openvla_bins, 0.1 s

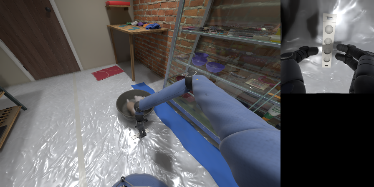R 0 396 961, 2 78 62, 44 55 -71, 49, tips 0 -37 160, 15 35 161, -15 35 161. Base. Head 0 40. Camera 970, 0 -76 -65

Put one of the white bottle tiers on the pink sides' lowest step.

128 130 129 129 127 129 84 128 128 128 128 128 128 128 128 128 128 128 128 128 128
